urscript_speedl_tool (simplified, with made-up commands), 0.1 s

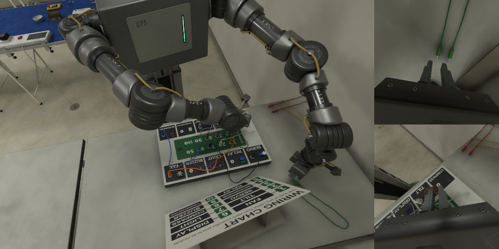R 173 695 519, 23 73 65, 94 0 -33, 11. L 379 773 282, 0 100 0, -73 0 -69, 22. Base. Camera 831, -5 82 57, 100 6 0

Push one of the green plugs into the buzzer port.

right: speedl(in_tool([0.069, 0.001, 0.121, 0.00, 0.00, 0.00]), a=5)
right: rq_move(255)
left: speedl(in_tool([0.001, 0.000, 0.100, 0.00, 0.00, 0.00]), a=5)
left: rq_move(204)
set_base([0.000, 0.000, 0.00])
